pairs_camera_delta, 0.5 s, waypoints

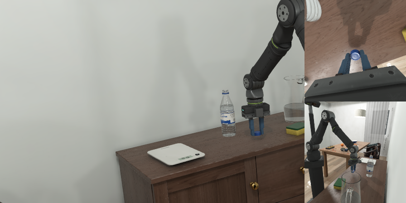R 453 132 1971, 11 97 21, 98 -14 15, 30. Camera 1421, -12 -97 -20

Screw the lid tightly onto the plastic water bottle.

position x=-51 y=-148 z=+12 rotation rx=-0.1 ry=-1.6 rz=-0.6 grip=-30
